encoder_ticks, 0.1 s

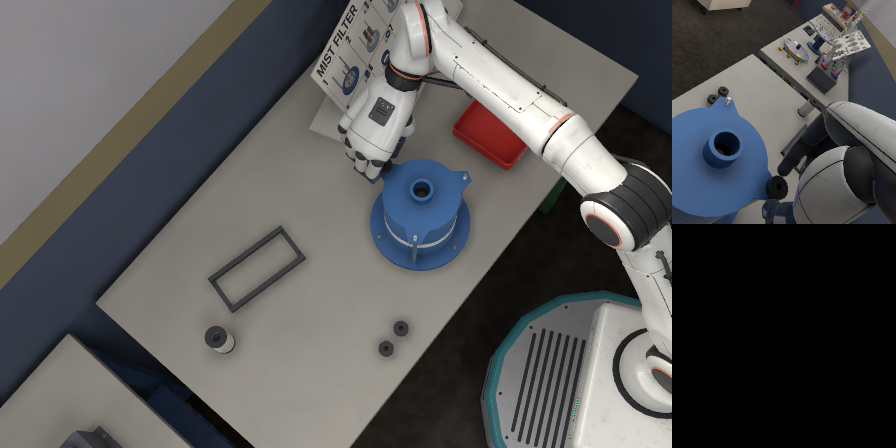R joints 31 36 59 2 112 -140, 655 -205 1056, 4 1 -100, 34 94 2, 19, tips 21 38 176, 22 95 178, 9 62 105, -14 57 94, -30 56 84. Torso joints 461. Camera 474 298 2308, 18 -27 -95, -95 -29 -9
2404,2461,2717,2065,3317,458,19,21,38,176,22,95,178,9,62,105,-14,57,94,-30,56,84,461

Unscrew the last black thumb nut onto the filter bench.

2405,2455,2726,2072,3305,470,19,21,38,176,22,94,178,9,62,104,-14,57,94,-30,55,85,461
